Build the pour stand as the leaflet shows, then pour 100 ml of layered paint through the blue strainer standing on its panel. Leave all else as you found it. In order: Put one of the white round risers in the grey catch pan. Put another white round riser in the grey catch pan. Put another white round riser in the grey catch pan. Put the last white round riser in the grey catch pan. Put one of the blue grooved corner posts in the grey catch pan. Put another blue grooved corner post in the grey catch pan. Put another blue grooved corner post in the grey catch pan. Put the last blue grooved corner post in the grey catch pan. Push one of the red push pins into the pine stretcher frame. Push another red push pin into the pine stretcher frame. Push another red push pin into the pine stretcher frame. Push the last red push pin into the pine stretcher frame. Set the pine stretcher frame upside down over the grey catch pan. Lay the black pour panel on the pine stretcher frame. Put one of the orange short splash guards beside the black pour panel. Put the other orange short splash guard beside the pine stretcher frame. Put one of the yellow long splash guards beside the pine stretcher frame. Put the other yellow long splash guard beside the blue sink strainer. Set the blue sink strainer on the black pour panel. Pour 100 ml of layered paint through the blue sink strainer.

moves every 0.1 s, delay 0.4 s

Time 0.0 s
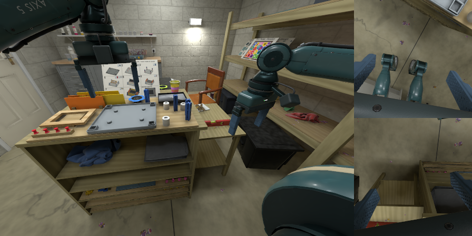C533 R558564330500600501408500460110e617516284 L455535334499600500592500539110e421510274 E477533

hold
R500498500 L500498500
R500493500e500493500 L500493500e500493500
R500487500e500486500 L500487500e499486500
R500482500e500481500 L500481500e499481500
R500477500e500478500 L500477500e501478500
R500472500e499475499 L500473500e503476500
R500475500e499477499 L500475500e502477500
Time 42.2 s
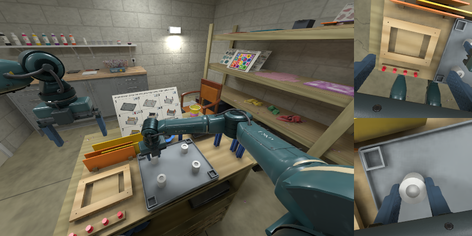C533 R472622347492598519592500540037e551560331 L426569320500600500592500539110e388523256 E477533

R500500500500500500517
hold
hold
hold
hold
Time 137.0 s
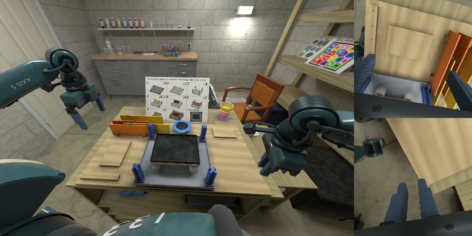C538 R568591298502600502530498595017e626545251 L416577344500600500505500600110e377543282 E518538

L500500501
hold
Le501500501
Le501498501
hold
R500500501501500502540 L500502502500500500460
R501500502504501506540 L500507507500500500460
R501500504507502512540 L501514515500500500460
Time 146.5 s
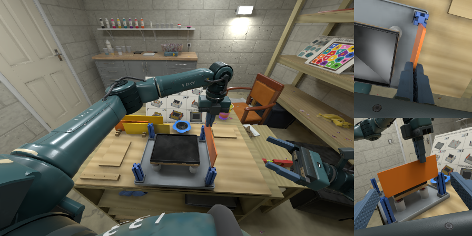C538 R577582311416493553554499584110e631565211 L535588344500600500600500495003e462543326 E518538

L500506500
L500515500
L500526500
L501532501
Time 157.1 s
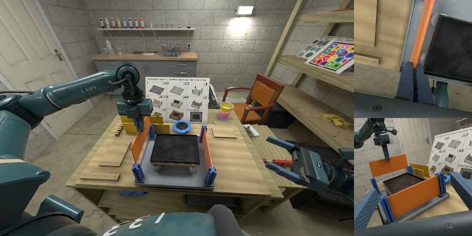C538 R577583311416493553554499584110e631565211 L464585335499600495600500495003e397546308 E518538

L499505500
hold
hold
hold
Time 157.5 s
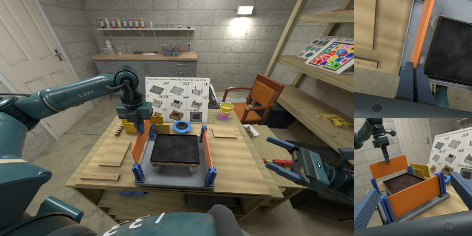C538 R577583311416493553554499584110e631565211 L464588334500600500600500495003e395546307 E518538

L500507500
L500515500
L500525500
L501532500
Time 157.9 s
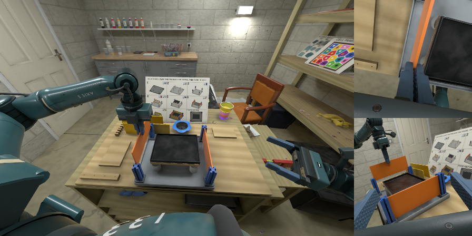C538 R577582311416493553554499584110e631565211 L464589334500600501600500495003e395545306 E518538

L501531500
L500526500
L500517500
L500509500
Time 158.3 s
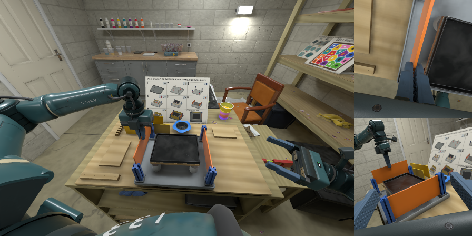C538 R577582311416493553554499584110e631565211 L464597334500600500600500495003e394548306 E518538

L500503500
L500501500
hold
hold
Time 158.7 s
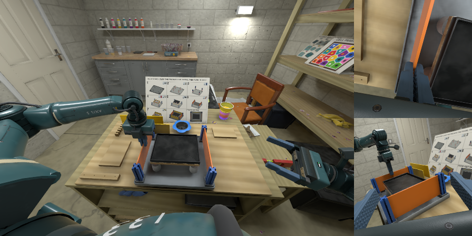C538 R577582311416493553554499584110e631565211 L464607334501600500600499495003e394551305 E518538

L500501500500500500514
L500501500500500500513
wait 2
L500499500
L500497500
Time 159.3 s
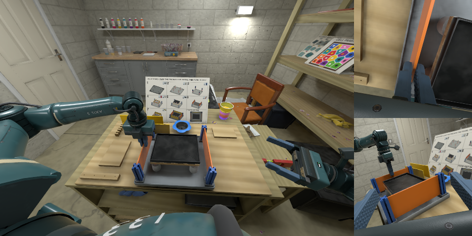C538 R577582311416493553554499584110e631565211 L464607334500600500600500495011e394551305 E518538

L499490501500499500500
L498481503500497500500
L495478512500491500508
L490480524500483501500
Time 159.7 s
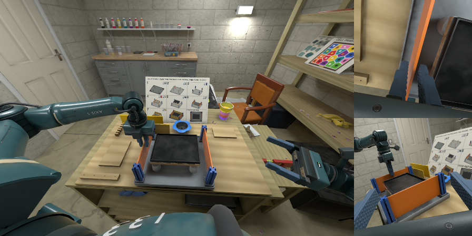C538 R577582311416493553554499584110e631565211 L464607334501600500600499495016e394551305 E518538

L486486533500475501500
L484494539500470500500
L482501542500468500500
L481506543500468500500
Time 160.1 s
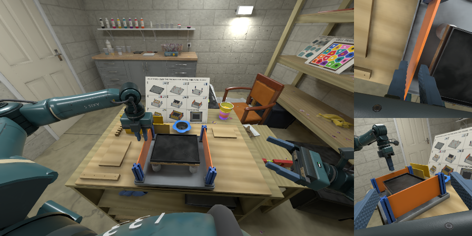C538 R577582311416493553554499584110e631565211 L462600338500600501600500505023e394549306 E518538

L481508542501468500500
L481509543501467500500
L481508543500467501500e516499512
L481508543500467501500
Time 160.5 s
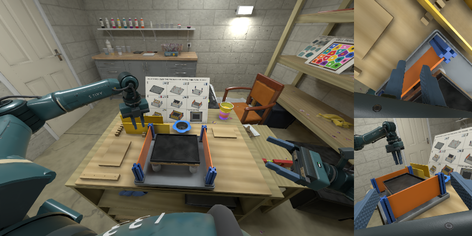C538 R577582311416493553554499584110e631565211 L455598355500600500587500548024e396549308 E518538

L482507543501468500500
L482506542501469500500
L485504535501473501500
L489502526501480501500
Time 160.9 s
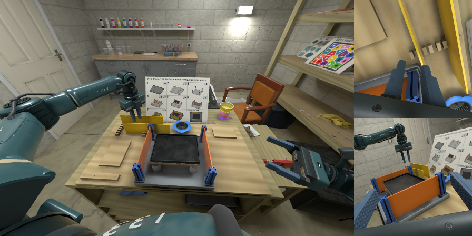C538 R577583311416493553554499584110e631565211 L446601374500600499553501585024e402550312 E518538

L493501516501488501500
hold
hold
hold
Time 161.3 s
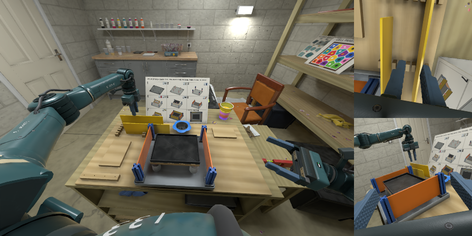C538 R577583311416493553554499584110e631565211 L439604390500600499512501599024e413550319 E518538

L506503500501500500492
L513505500
L518509500500501500500
L519512500
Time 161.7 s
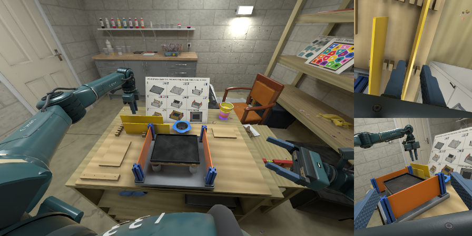C538 R577583311416493553554499584110e631565211 L438604393499600499505501600024e417549321 E518538

L514516500
L506517499
L502515499
L501511500
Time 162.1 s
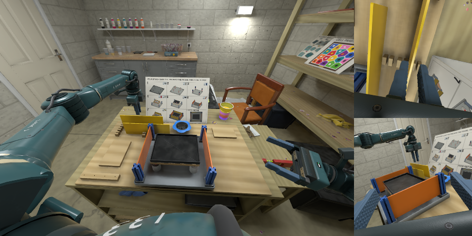C538 R577583311416493553554499584110e631565211 L444607393499600500506500600016e419551322 E518538

hold
L500501500
L500500500500500500484
hold
